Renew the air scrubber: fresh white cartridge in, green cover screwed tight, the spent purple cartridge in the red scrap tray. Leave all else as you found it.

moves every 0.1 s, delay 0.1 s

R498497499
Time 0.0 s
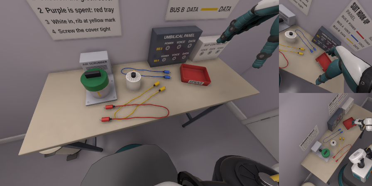C556 R570532303500600500474500597096t515488623i521606624m504606625r487607622l472604602e625527231

Rt500499499i500502499
Rt500492497i500509496m500505498r500503499
Rt498485492i500517490m500512493r500509495l499505497
Rt500480487i500522484m500520486r500516490l499511492
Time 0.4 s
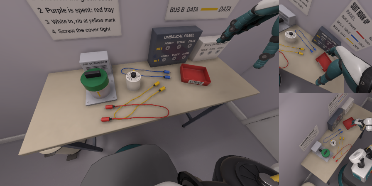C556 R570532303500600500474500597096t515484621i521609623m504609624r487608621l472605602e625527232

Rt500484488i500517487m500515489r500517488l498518484
Rt499490491i500510491m500510492r500511491l499513488
Rt500496495i500504495m500506495r500507494
Rr500505495l499504495
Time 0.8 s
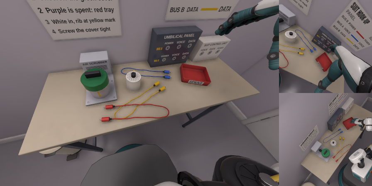C556 R570532303500600500474500597096t514465608i521629609m504627611r487626609l470622588e625527232

hold
R498495499e500499500
R498491499e500494499
R498485498501500500500e501487497
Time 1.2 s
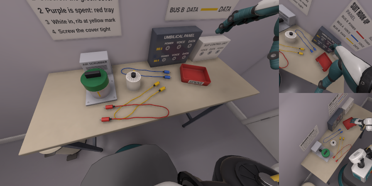C556 R570532303500600500474500597096t515464606i521629607m504630609r487630605l469624585e625527232

R498479498e501480496
R498474498e499468489
R497470499e496454480
R497467499e491444474
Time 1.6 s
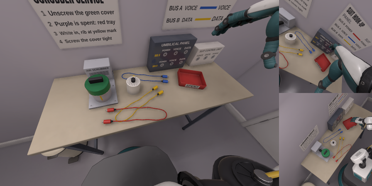C555 R569532306500600501474499597096t515464606i521629607m504630609r487630604l469624585e623525231

R497469499e494456484
R497472500e499467493
R498474501e502474499
R499475501e502474498
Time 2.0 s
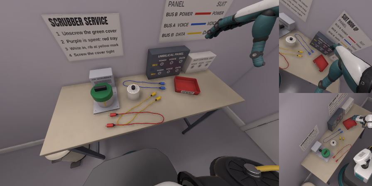C552 R567533313500600501474499596096t515464606i521629607m504630609r487630604l469624585e619518229

R498475500e500472496
R497476500e500473497
R497475500e499472497
R497476501e501476500
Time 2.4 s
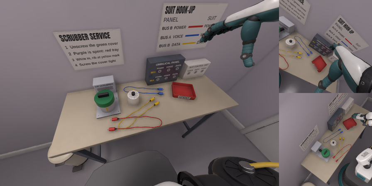C549 R566535317500600501473499596096t515464606i521629607m504630609r487630604l469624585e616515231

R498476501e501475499
R498477501e502477500
R498476501e500475499
R497476501e500475499
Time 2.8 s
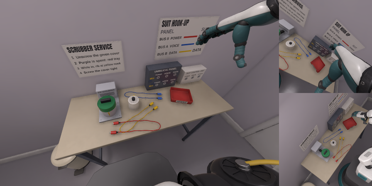C548 R565537321500600501473499596096t515464606i521629607m504630609r487630604l469624585e614513233

R497476501e500475499
R497477501e501478501
R498477501e501477501
R498478501e503480502
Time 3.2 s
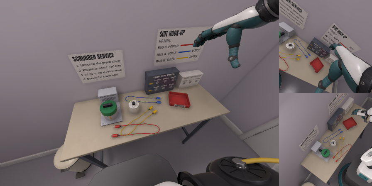C546 R564537324500600501473499596096t515464606i521629607m504630609r487630604l469624585e612511234

R498479501e503480503
R497479501e503481503
R497479501e504482503
R497482501e508488507
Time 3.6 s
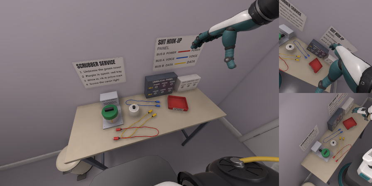C545 R563538327500600501473499596096t515464606i521629607m504630609r487630604l469624585e611509236

R498487502499500500500e511496510
R498492502e509500509
Re505503505
hold
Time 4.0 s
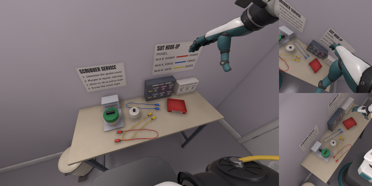C545 R563541328499600500473500596096t515464606i521629607m504630609r487630604l469624585e613512239

hold
hold
hold
hold
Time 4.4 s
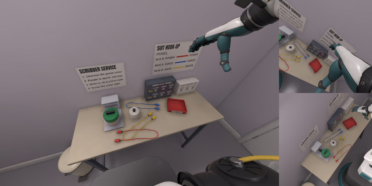C545 R562541328500600500473500596096t515464606i521629607m504630609r487630604l469624585e612511239

B499504500
B496510500
B492518500
B490526500
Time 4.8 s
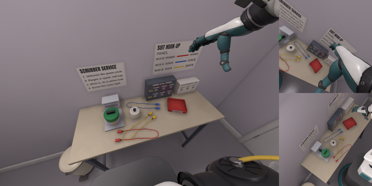C545 R562541328499600500473500596096t515464606i521629607m504630609r487630604l469624585e612511238

B487533500
B485539500
B483544501
B481548501
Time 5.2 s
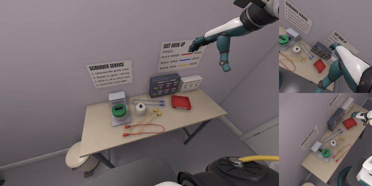C545 R562541328500600500473500596096t515464606i521629607m504630609r487630604l469624585e613510239

B479551500
B479553500
B479555500
B478556500
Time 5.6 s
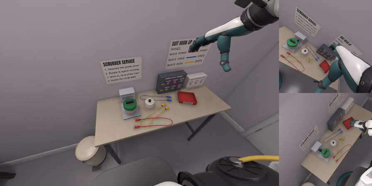C545 R562541328499600500473500596096t515464606i521629607m504630609r487630604l469624585e614511240

B478555500
B479553501
B481549501
B482545500
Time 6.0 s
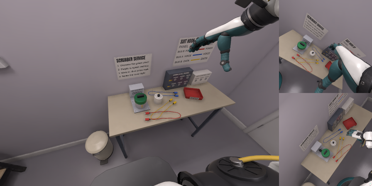C545 R563541328500600500473500596096t515464606i521629607m504630609r487630604l469624585e615511241

B484540500
B486534500
B489528500
B492521500
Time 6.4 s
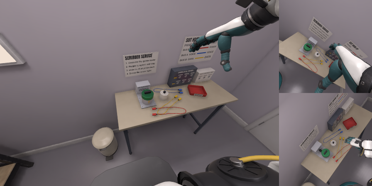C545 R563541328500600500473500596096t515464606i521629607m504630609r487630604l469624585e615512241

B495513500
hold
hold
hold
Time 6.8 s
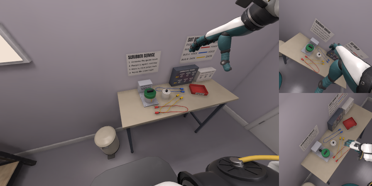C545 R563541329500600500473500596096t515464606i521629607m504630609r487630604l469624585e614512240

R499504504500500499500t500507507i500488510m500488510r500489510l502489511 B500500500
R497509506499499497500t500512510m500487510
R499519514499499496500t500511509i500488509m500487509r500488509l502489510
R502528523499500496500t500509506i500495504
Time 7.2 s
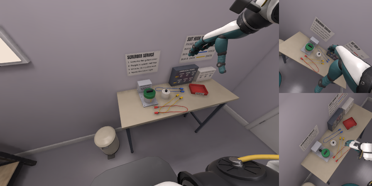C545 R563544330502600499473501596096t515472614i521619616m504619617r487621613l472612597e613513241

R503538533500501499500i500496503m500495503r500494504
R502544540501502501500t500504502i500495503m500496503r500495503
R496547543504503505500t500504502r500497502
R491548543505504507500i500493503m500497501
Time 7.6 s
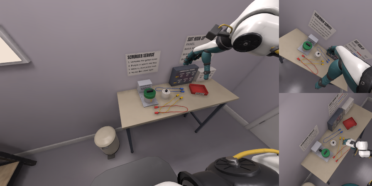C545 R565560343502600500474501597096t515480619i521613620m504613622r487613618l472609599e619531257

R487545540506505510500t500496497i500499500m501500500e496566529
R489541536507505510500t500504501m500499500e494548517
R491540532508505510500t500501500i500503499m500501500l499502498e492551512
R495542531508506508500t501502501e491558508
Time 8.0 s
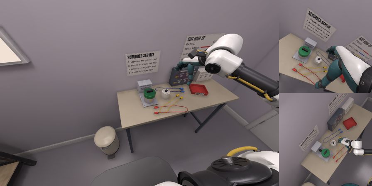C545 R561578358489599508481490598096t515482619i521611621m504612622r487613618l472609599e619557269

R498540529508507507500t500499500l500501499
R501535526507509504500t500499500
R503531523505512500500
R505522520502516498500
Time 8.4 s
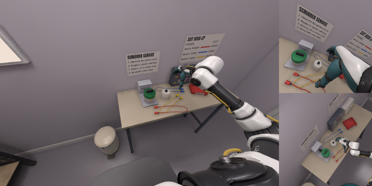C545 R561594369482597519493480598096t515482620i521612621m504612622r487613618l473607601e612584273

R503516517498518498500l499502498
R500512515493521499500
R494510514490523502500
R486510513488525504500
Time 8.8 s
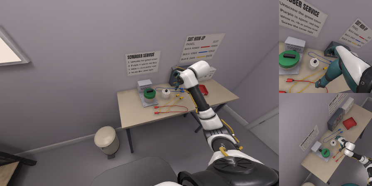C545 R563600375487597519514483597096t515482620i521612621m504612622r487613618l473606601e588609283

R479512513487526506500l499504497
R472515513486527506500
R467517513487526505500
R462519513489526502500l500502498
